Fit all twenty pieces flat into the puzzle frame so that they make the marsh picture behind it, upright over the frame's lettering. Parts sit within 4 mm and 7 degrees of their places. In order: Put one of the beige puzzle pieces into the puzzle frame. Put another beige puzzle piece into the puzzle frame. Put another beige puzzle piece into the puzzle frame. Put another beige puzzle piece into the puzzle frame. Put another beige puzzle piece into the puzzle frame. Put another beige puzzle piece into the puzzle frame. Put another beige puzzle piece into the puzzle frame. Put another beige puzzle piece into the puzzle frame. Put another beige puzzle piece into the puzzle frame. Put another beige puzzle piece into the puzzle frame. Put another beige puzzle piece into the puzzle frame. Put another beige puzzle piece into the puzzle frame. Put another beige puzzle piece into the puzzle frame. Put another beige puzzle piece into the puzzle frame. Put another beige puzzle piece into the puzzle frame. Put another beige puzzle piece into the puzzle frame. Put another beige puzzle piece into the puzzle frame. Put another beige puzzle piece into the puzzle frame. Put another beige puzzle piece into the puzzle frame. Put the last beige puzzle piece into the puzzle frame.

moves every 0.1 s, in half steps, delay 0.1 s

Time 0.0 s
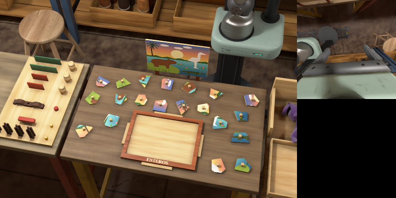C555 R479799603500600501402500521110e567731611

hold
R500496500
R500484500e500484500
R500468500e500466500
R500454500e500458500
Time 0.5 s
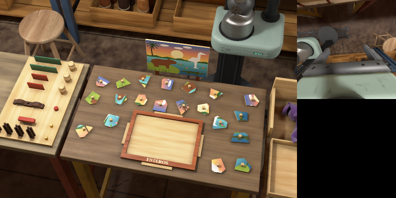C555 R479796603500600501402500521110e567730611

R500450500e500460500
R500456500e500460500
R500460500e500460500
R500462500e500460500
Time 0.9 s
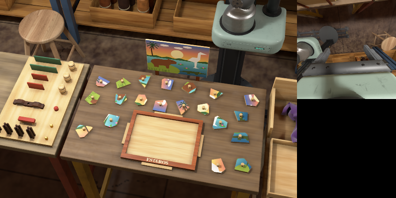C555 R479787603500600501402500521110e567721611

R500460500e500460500
R500460500e500460500
R500460500e500460500
R500470500e500460500
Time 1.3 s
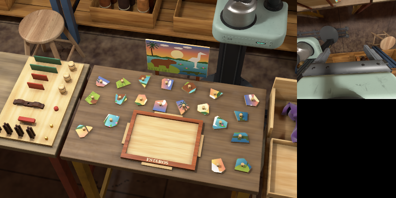C555 R479778603500600501402500521110e568712611

R500484500e497470501
hold
hold
R500500500
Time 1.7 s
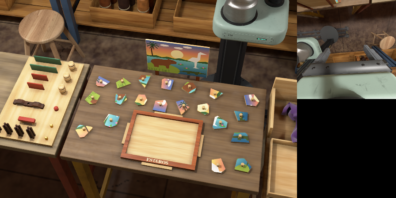C555 R479774603500600501402500521110e567706611

hold
hold
B500496500
B500485500
B500471500
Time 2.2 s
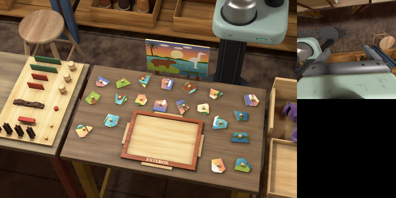C555 R478774603500600501402500521110e567706611

B500459500
B501450500
B501443500
B500439500
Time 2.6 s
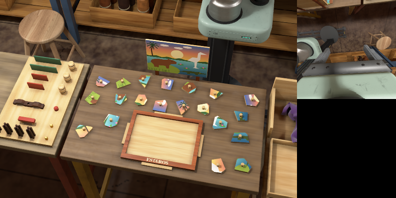C555 R459774607500600501402500521110e551706615

B500438500
B500441500
B500447499
B501456499
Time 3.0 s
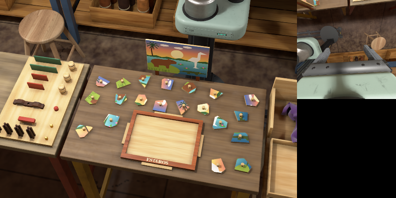C555 R433774613500600501402500521110e524706621

B501467500
B500479500
B500492500
hold
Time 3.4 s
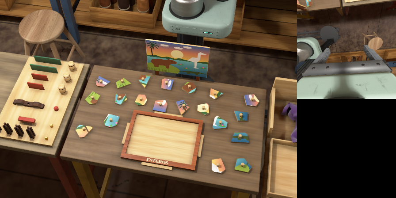C555 R420774616500600501402500522110e509706624

hold
hold
hold
hold
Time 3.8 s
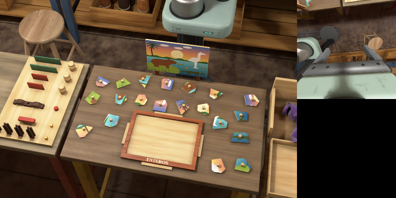C555 R420774616500600501402500522110e509706624

hold
hold
R500504494500496500500
R500512485500492500500
R500522470500486500500
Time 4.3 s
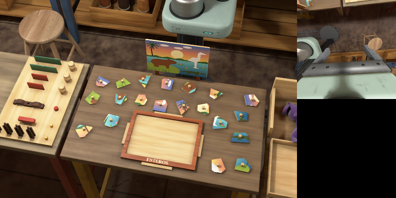C555 R420775615500600501402500520110e509706624

R499530456500482500500
R502540442500474500500
R504546434500468500500
R503550430500466500500
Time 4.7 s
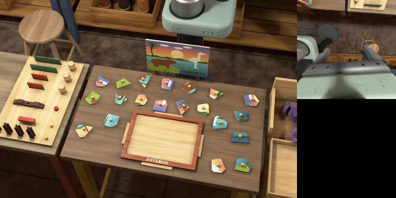C555 R421782604500600501400500503110e507707623

R501552425500466500500
R499552424500464500500
R501552425500464500500
R500554426497466501500
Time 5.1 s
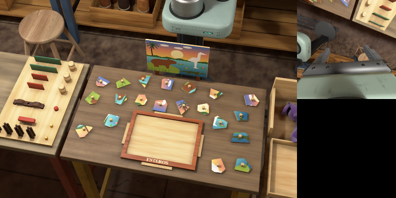C555 R421792590500600501402501479110e500708623

R499556426497464501500e447518502
R499554426500464500500
R497552425500466500500
R497550423499464502500
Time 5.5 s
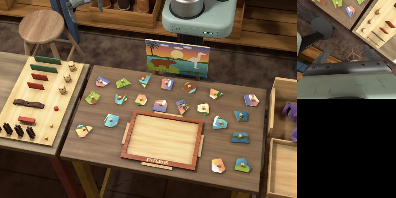C555 R421806572500600501413501451110e489712622

R497550425499464502500
R496552427500466500500
R496554427500466500500
R494556426498464499500
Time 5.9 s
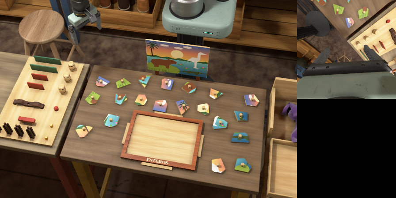C555 R420817555500600501429501429110e476719617

R495556424497464501500
R497556425499464502500
R500554426500466500500e451552458
R501556429500466500500e454554459
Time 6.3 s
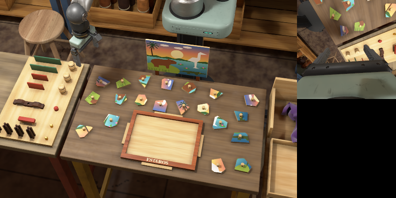C555 R419830539500600501451500413110e464729608

R502556434499468502500
R505546441499472502500
R503534451500478500500
R500522468498484499500
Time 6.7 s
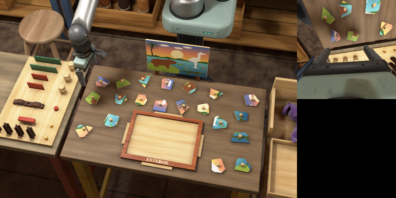C555 R420840526499600501471501404110e455740598

R502514479497490501500
R502504490499496502500
hold
hold
